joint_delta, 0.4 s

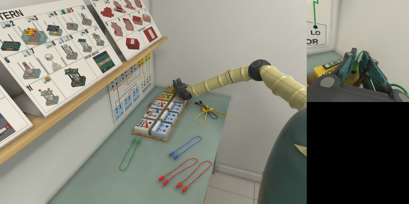R joints 96 34 49 66 5 54 126, 1114 -452 907, 89 -45 -11, -45 -89 -3, 18. Torso joints 603. Base. Camera 14 616 1647, 69 -52 -51, -63 -77 -6

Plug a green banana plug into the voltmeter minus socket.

R498499500496498501502509
